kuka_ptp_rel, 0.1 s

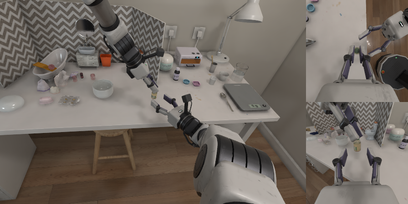R joints 76 -18 32 110 -64 39, 694 160 871, 26 97 -4, 97 -26 0, 56. L joints 116 6 83 70 -27 63, 703 202 911, 39 -43 -82, -75 -66 -1, 13. Torso joints 692. Camera 230 -96 1326, 64 40 -66, 60 -80 10

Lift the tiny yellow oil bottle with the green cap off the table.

L: PTP_REL {A1 0.22, A2 -1.16, A3 0.75, A4 1.95, A5 0.15, A6 -1.10}
L: GRIP(0.4)
